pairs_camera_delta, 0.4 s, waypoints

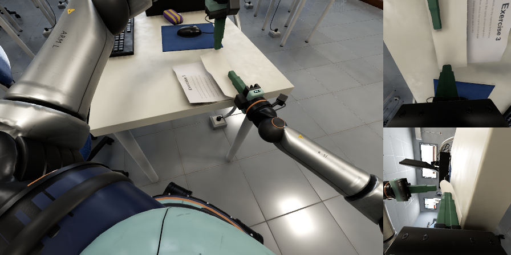R 134 -174 514, -32 -79 53, -1 56 83, 0. L 88 -279 521, 6 43 90, -96 29 -7, 0. Camera 1084, 0 -56 -83

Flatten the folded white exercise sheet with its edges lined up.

R: position x=+0 y=+2 z=+2 rotation rx=+0.2 ry=+0.2 rz=+0.1 | L: position x=+19 y=-5 z=+27 rotation rx=+0.8 ry=+0.2 rz=-0.3 grip=+1
